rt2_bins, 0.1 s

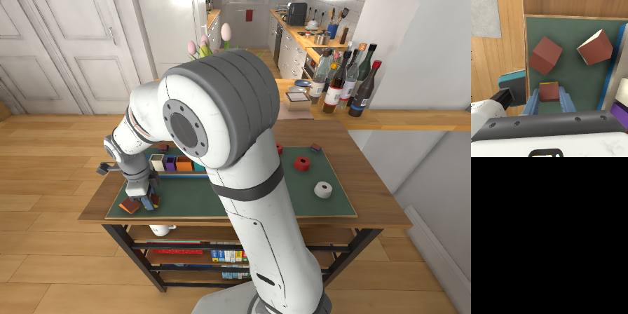R 435 288 33, 0 0 -100, 99 -14 0, 36. Base. Head -15 42. Camera 5 128 553, 72 -19 -67, -26 -97 0

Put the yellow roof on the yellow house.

0 129 124 136 128 128 127 191 128 128 128 128 128
